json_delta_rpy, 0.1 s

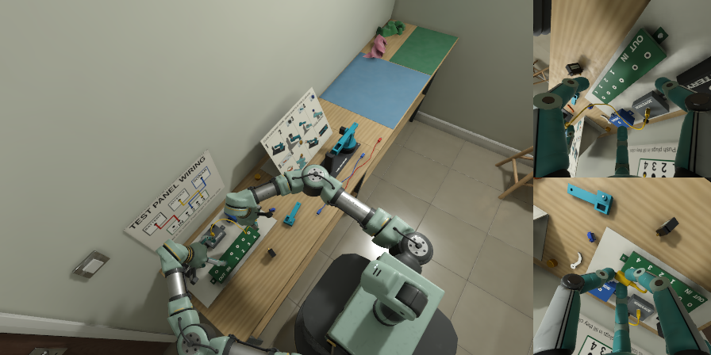R 565 -28 997, 3 -19 -98, -4 98 -19, 16, tips 0 -21 147, 13 6 149, -12 6 149. L 599 184 973, -12 -39 -92, 28 87 -40, 104, tips 0 60 147, 52 -30 147, -52 -30 146. Base. Camera 142 212 2069, 41 -34 -85, -75 -65 -10

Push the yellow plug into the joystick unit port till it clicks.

{"right": {"position": {"x": 0.3, "y": 2.2, "z": -2.3}, "rotation": {"roll": -2.5, "pitch": -0.1, "yaw": 2.7}, "grip": 0.01}}
